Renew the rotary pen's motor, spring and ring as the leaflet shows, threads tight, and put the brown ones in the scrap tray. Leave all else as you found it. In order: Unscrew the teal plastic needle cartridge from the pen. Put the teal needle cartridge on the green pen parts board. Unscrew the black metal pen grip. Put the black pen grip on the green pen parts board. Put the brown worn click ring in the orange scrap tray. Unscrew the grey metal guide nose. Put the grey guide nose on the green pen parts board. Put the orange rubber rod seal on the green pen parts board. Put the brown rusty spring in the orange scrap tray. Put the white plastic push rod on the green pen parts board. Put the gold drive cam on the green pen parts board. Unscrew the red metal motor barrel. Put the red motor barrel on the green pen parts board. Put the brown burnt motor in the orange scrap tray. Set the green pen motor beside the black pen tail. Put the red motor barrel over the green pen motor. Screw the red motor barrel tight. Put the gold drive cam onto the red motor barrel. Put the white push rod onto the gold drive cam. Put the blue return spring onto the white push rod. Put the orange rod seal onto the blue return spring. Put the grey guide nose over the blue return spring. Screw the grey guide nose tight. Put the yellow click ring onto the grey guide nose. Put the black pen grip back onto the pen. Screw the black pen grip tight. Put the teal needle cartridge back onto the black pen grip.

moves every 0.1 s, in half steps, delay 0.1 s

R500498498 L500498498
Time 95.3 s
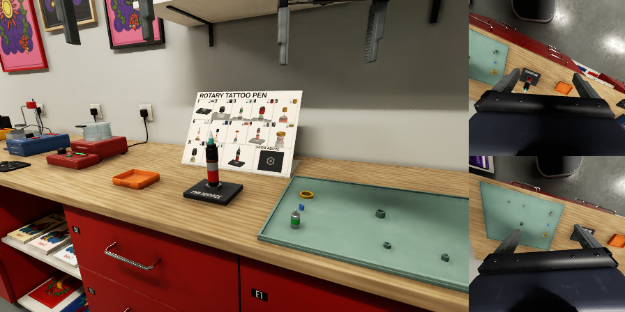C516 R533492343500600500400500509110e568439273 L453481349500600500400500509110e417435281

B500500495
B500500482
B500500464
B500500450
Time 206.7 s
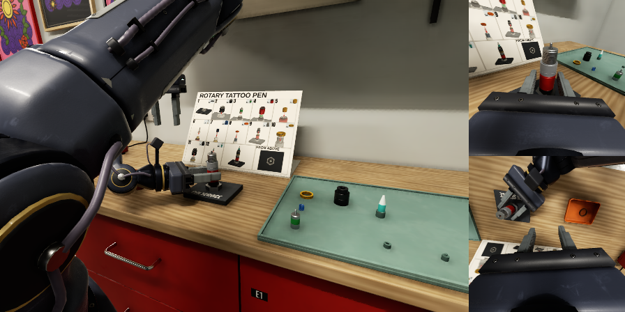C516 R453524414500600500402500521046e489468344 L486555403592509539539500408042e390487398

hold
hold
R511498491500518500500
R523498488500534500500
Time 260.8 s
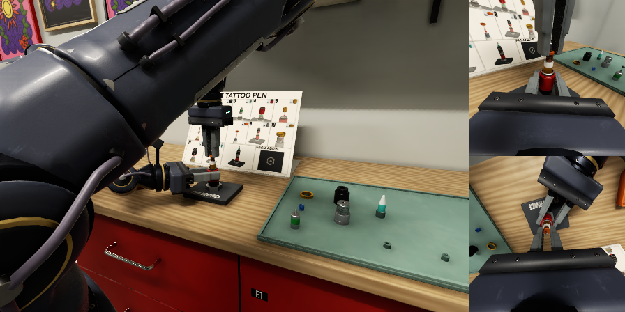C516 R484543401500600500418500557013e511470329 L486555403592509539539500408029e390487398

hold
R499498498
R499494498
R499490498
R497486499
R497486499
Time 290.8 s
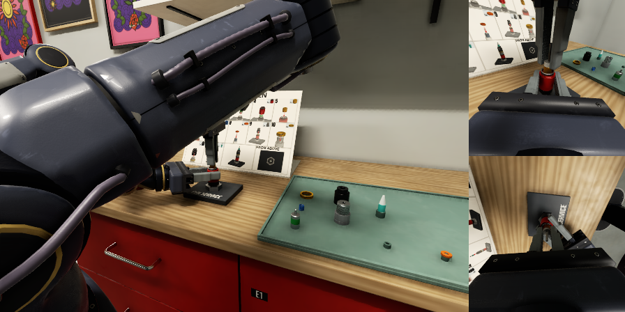C516 R483548401500600500475500403015e517482331 L486555403592509539539500408029e390487398

R500490500
R500488500
R499486498
R499486498
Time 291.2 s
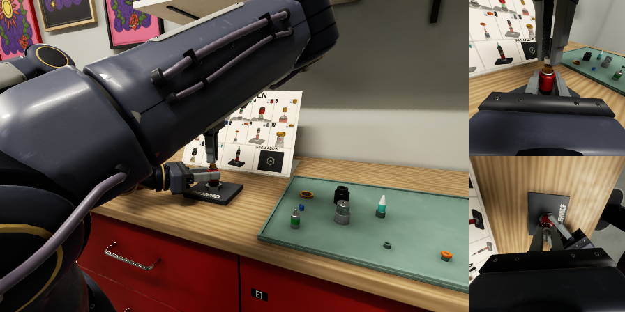C516 R483546401500600500475500403015e517481331 L486555403592509539539500408029e390487398

R499490498
R497492499
hold
hold
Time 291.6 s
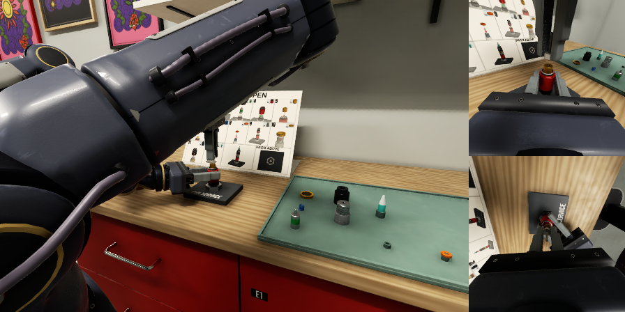C516 R483545401500600500475500403015e517480330 L486555403592509539539500408029e390487398

hold
R503484497500506500500
R504470494500514500500
R512458486500518500500
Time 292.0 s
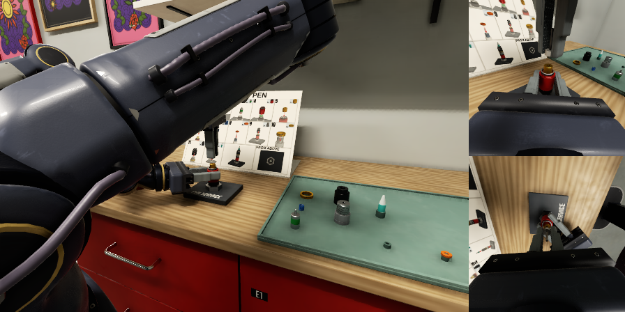C516 R484542401500600500471500404015e516478330 L486555403592509539539500408029e390487398

R523454477500520500500e506480474
R545452462500520500500
R559456449500518500500
R568464445500518500500
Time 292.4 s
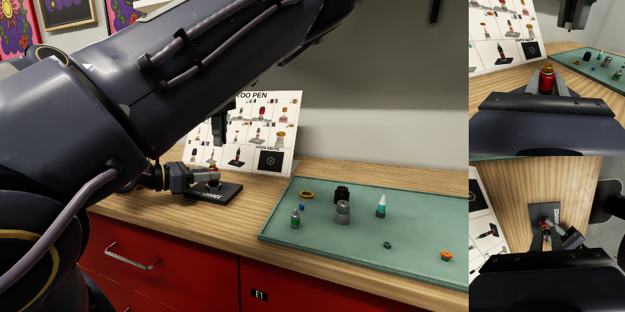C516 R493532394500600500457500409015e519472320 L486555403592509539539500408029e390487398

R572474444499518498500e525480435
R570482444500518500500
R574490443500518500500
R575496440500518500500
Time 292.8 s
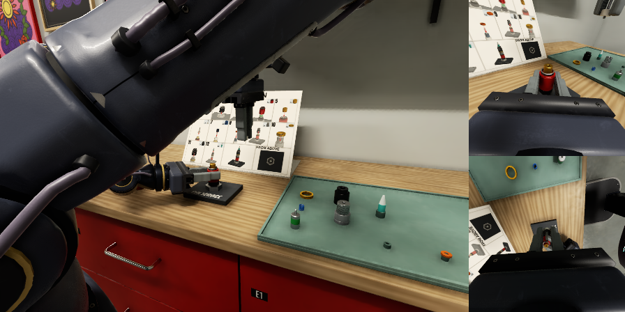C516 R509528382500600501446500416015e524467305 L486555403592509539539500408029e390487398

R574502438498518501500e513494438
R573504441497518499500
R575506440499518498500
R575510440500518500500e507498445
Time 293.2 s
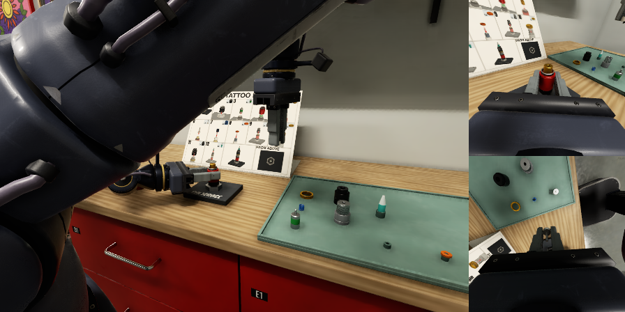C516 R525529370500600500435500424015e525465291 L486555403592510539539500408029e390487398

R573516441500518500500
R570520444499518498500
R569524443499518498500
R568528441500518500500e507512460
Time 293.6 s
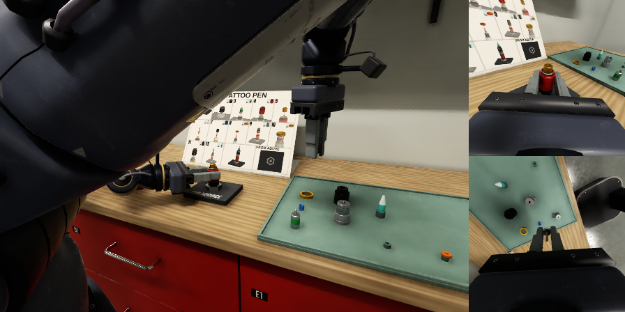C516 R541534357500600500425500434015e526465281 L486555403592510539539500408029e390487398

R568534441500518500500
R566540446499518498500
R564548451499518498500
R559558455500520500500
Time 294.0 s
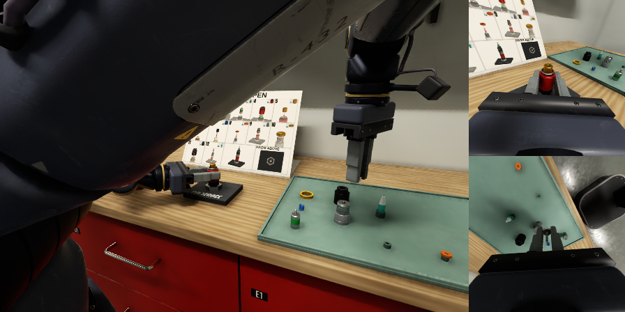C516 R556543346500600500417500444015e528469274 L486555403592510539539500408029e390487398

R550566459500520500500e523538482
R533564471499518498500
R520558481499518498500
R509544490502518499500
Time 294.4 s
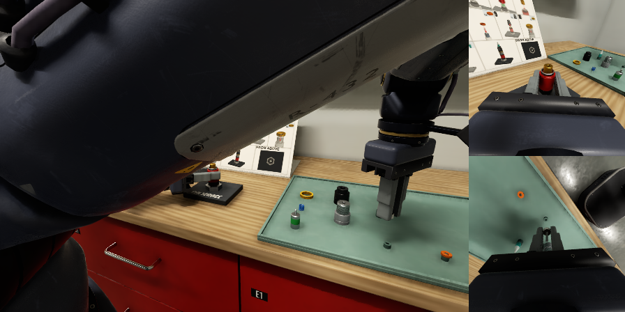C516 R564557339500600499410499457015e532475272 L486555403592510539539500408029e390487398

R502532495502518499500
R499522498
R496518500
R497516499
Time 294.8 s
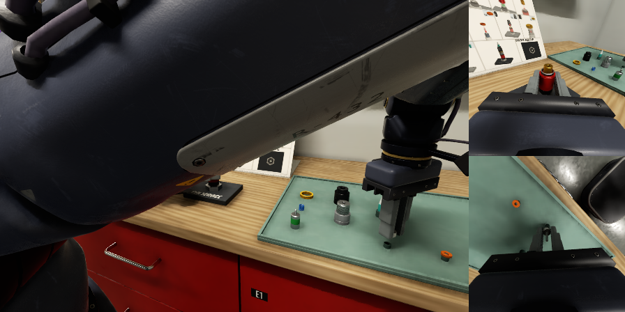C516 R565563339500600500407500464015e533478272 L486555403592510539539500408029e390487398

R498512501
R497506499
R497500499
hold
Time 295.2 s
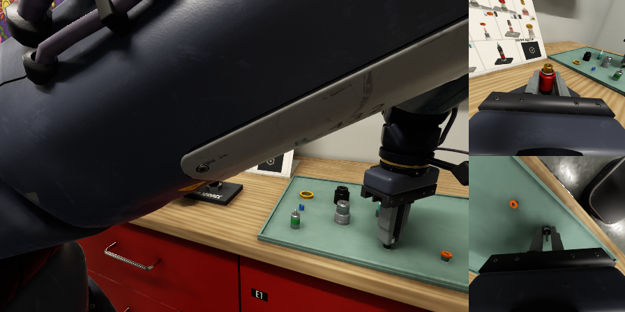C516 R565565339500600500407500464015e534479272 L486555403592510539539500408029e390487398

hold
hold
hold
R496498500
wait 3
R496498500
R496500500
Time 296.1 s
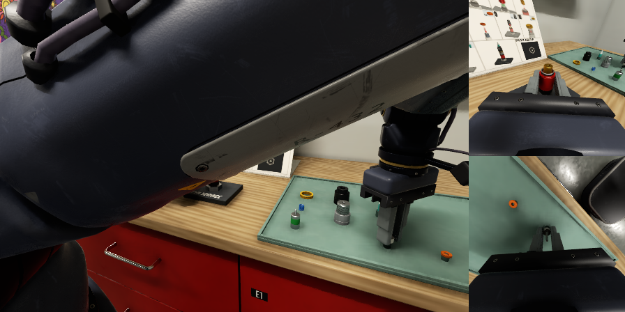C516 R565565339500600500407500464015e534478272 L486555403592510539539500408029e390487398

hold
hold
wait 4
R497500499
hold
